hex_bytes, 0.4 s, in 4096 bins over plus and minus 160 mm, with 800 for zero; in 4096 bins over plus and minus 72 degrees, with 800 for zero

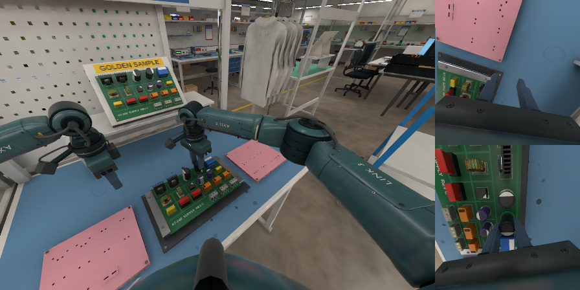R -77 406 392, 0 100 -1, -75 0 66, 28. L -311 358 276, 0 100 0, -70 0 71, 40. Base. Camera 480, 0 63 78, 100 0 0

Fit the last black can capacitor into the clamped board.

80280683D80A8097F1FF6800800800800800800A29800800800
